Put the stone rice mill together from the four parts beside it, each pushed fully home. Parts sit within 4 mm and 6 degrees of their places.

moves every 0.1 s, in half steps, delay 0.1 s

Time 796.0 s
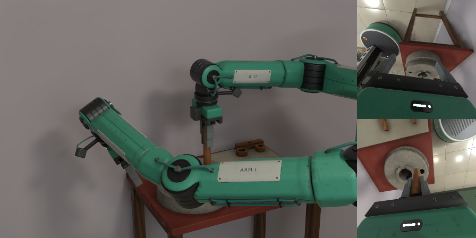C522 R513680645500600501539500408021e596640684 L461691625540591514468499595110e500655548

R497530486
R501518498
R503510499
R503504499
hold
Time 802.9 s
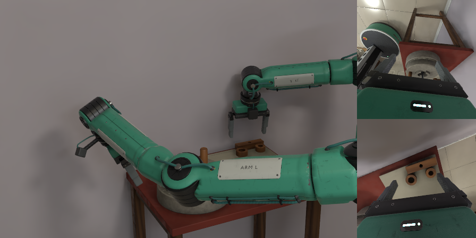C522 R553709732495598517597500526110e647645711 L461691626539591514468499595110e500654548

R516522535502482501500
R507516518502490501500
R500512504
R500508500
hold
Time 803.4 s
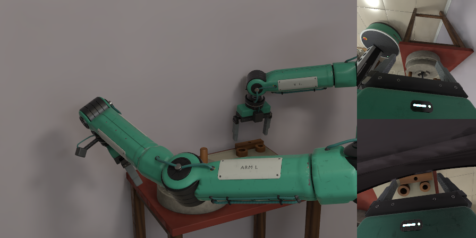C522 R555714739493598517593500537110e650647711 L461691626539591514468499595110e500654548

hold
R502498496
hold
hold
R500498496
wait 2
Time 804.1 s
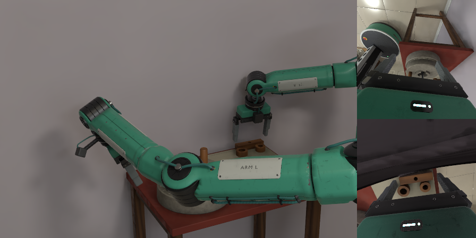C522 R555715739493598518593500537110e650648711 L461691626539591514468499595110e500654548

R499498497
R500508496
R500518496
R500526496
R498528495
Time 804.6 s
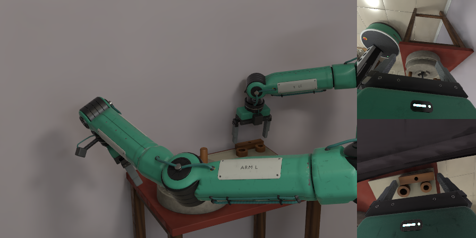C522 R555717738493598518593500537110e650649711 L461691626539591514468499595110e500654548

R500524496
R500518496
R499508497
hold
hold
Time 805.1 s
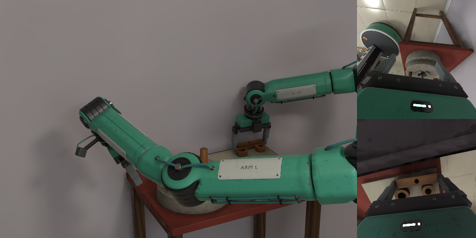C522 R555723738493598517593500537110e649651710 L461691626539591514468499595110e500654548

R501498498500500500460
R503498499500500500460
R503498499500500500460
R501498498500500500490
R501496498500500500490
R501488498500500500490
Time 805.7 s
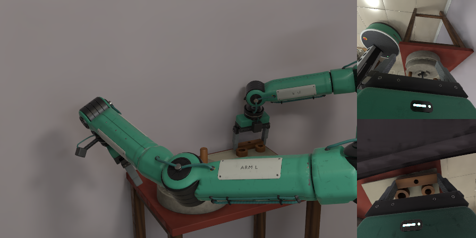C522 R555723738493598517593500537103e649651710 L461691626539591514468499595110e500654548

R501476498
R499464497
R498460499
R500466500
R501474498
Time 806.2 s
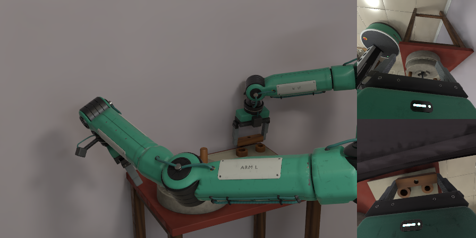C522 R554717738493598517593500537103e649649711 L461691626539591514468499595110e500654548

R503482499
R503488499
hold
hold
hold
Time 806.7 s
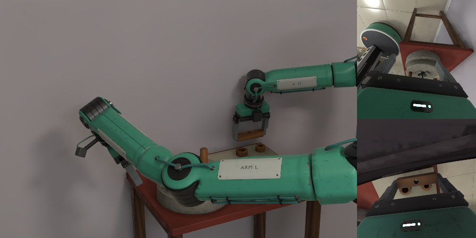C522 R555713738493598517593500537103e650647711 L461691626539591514468499595110e500654548

R493492486
R484486471
R469480450502498501500
R457474432
R450470418
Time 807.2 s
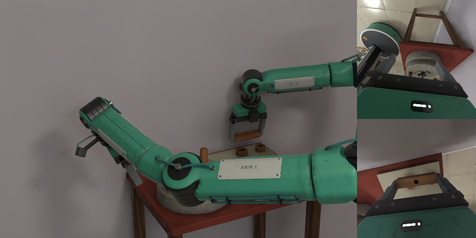C522 R550711731492598518593500537103e647647711 L461691626539591514468499595110e500654548

R445468409
R444470405500498500500
R443470402
R443470404
R443470404498498499500
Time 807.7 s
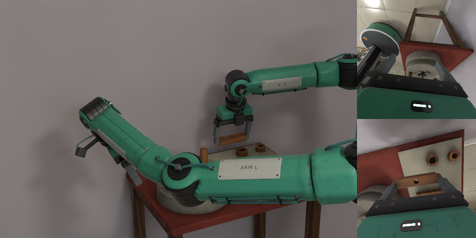C522 R535703706492598518592500538103e633645707 L461691626539591514468499595110e500654548

R444468405
R444466405
R444466405
R442468406500498500500
R441472408
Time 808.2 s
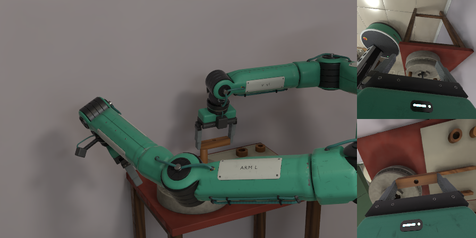C522 R519695681493598517592500539103e615642698 L461691626540591514468499595110e500654548

R443474409
R449484416501498503500
R457496428
R473510452
R487516475
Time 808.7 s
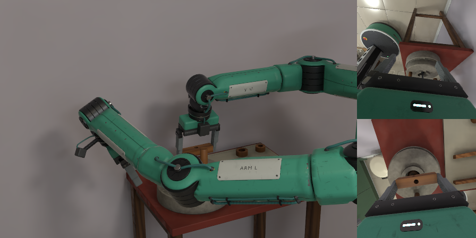C522 R505691660492598518591500540103e597639685 L461691625540591514468499595110e500654548

R497516492
R501510498
hold
hold
hold
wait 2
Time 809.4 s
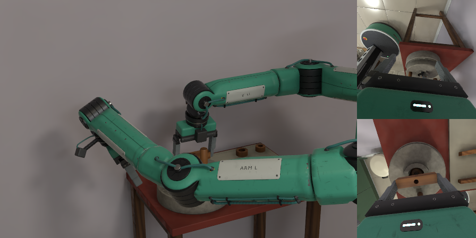C522 R504695658492598517591500540103e595641683 L461691625540591514468499595110e500654548

R504496502
R505496504
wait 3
R502500496
R500502496
R500504496
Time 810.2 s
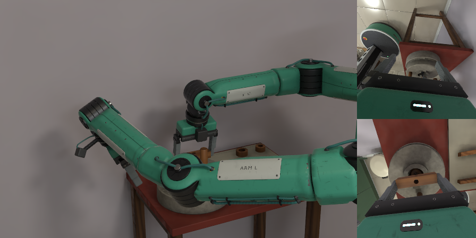C522 R504695658492598517591501540103e595641683 L461691625540591514468499595110e500654548

R501506498
R503508499
R503508499
R503508499
R503508499
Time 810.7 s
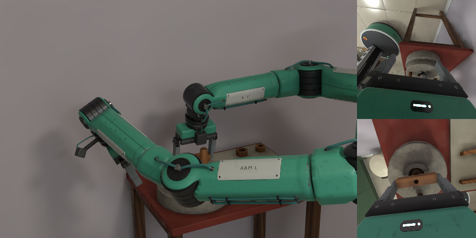C522 R504697658492598517591500540103e595642682 L461691625540591514468499595110e500654548

R503508499
R503510499
R504510500
R504510500
R503508499
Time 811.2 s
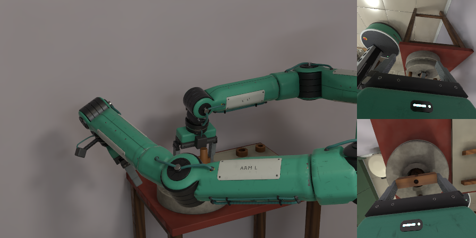C522 R504700657492598517591500540103e595644682 L461691625540591514468499595110e500654548

R503508499
R503506499
R502508501
R502508501
R502508501
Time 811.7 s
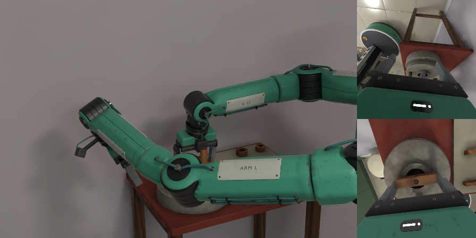C522 R504703657492598517591500540103e595645682 L461691625540591514468499595110e500654548

R503510499
R503510499
R503512499
R503518499
R502500501
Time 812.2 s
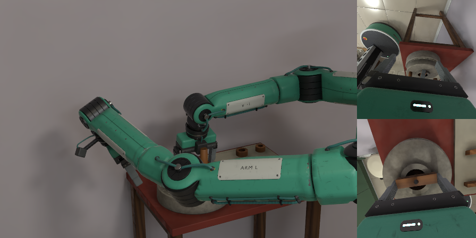C522 R504704657492598518591500540103e595646682 L461691625539591514468499595110e500654548

hold
R503500499
hold
hold
hold
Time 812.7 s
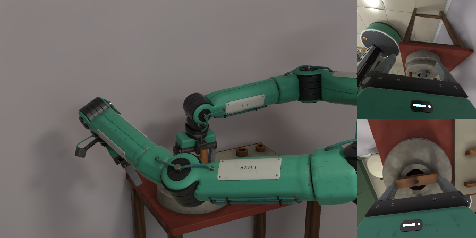C522 R503704657492598518591500540103e595646682 L461691625540591514468499595110e500654548

R503500499500500500514
hold
hold
hold
R503494499
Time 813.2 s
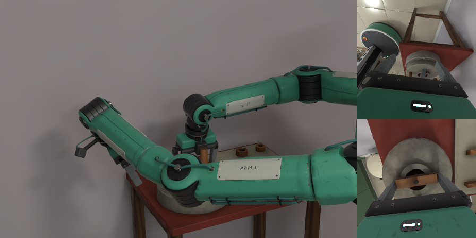C522 R503704657492598518591500541110e595646682 L461691625540591514468499595110e500654548

R503484499
R502468501
R504446502
R507426505
R514416513
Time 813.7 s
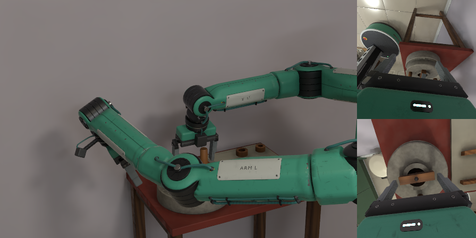C522 R504696658492598518591500541110e595642682 L461691625540591514468499595110e500654548

R523414523
R535426534
R543442542
R539464536
R529482525
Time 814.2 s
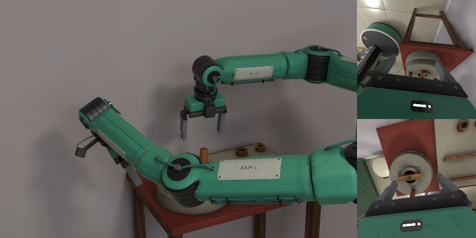C522 R511678666491598518591501540110e601633689 L461691625540591514468499595110e500654548

R516492513
hold
hold
hold
hold
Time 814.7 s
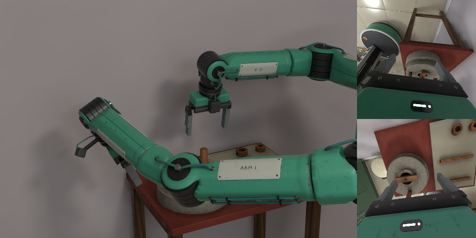C522 R514676668492598518591500541110e605632692 L461691625540591514468499595110e500654548

hold
hold
hold
hold
hold
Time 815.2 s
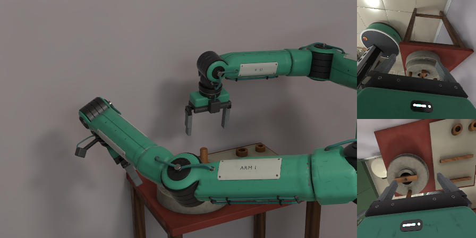C522 R514676668492598518591500540110e605632692 L461691626540591514468499595110e500654548

done
